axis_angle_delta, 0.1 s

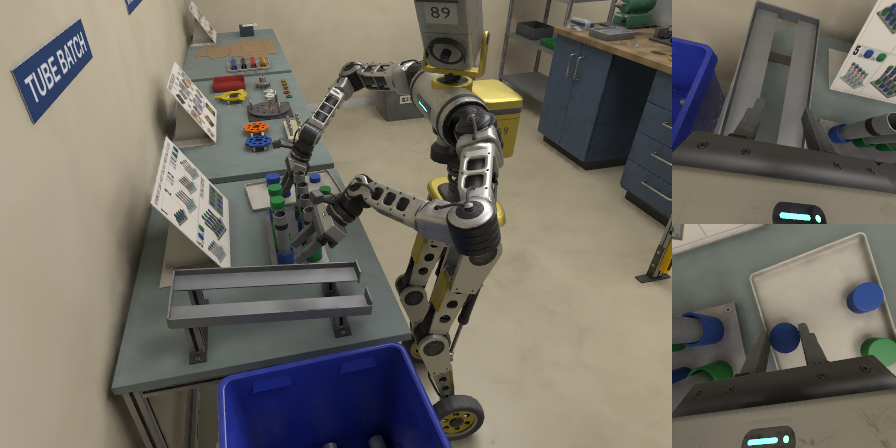R 499 -262 875, 49 3 -87, 7 -100 0, 40. L 476 266 1000, 76 5 -65, 6 -100 0, 53. Base. Camera 482 1165 1665, -9 -83 -55, -99 13 -4

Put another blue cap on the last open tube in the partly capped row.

right position: -0.5 1.5 5.4; rotation: -0.08 1.00 0.03 3.4; gripper: 3.0
left position: 0.0 0.0 0.0
base: 0.0 0.0 0.0
